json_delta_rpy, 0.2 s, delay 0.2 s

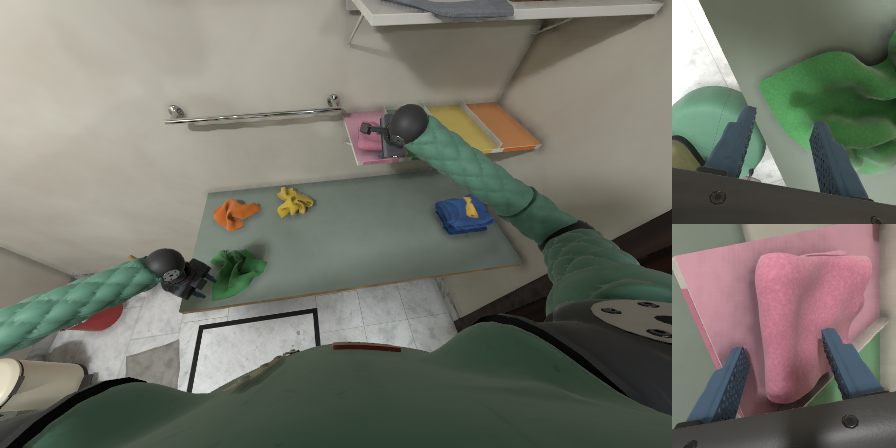R 738 -251 1157, 70 0 -72, 72 1 70, 62. L 460 387 848, 5 -6 -100, 85 -53 7, 46. Base. Head -9 54. Camera 132 -9 1602, 57 -9 -82, -15 -99 0

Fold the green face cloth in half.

{"right": {"position": {"x": -31.3, "y": 13.0, "z": 8.3}, "rotation": {"roll": -2.7, "pitch": 2.0, "yaw": 2.9}}, "left": {"position": {"x": -0.7, "y": -0.5, "z": -1.9}, "rotation": {"roll": -0.1, "pitch": 0.1, "yaw": 0.8}, "grip": 0.38}}
